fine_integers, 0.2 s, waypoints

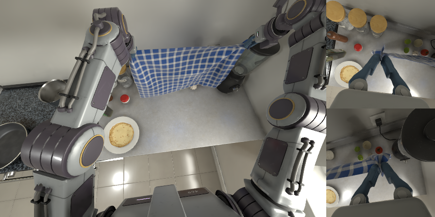R 587 -416 1328, 47 -1 -88, 0 -100 1, 3. L 589 82 1328, 46 0 -89, -1 -100 -1, 2. Base. Head -7 69. Camera 216 -7 1655, 36 -4 -93, -12 -99 0
58740,-41625,132843,30427,64,7522,251,58860,8221,132806,-30475,169,-7505,224,0,0,0,-1204,12000

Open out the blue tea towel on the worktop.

59011,-41722,132729,30388,11,7591,441,59095,8183,132690,-30469,79,-7578,505,23,-11,0,-1204,12000
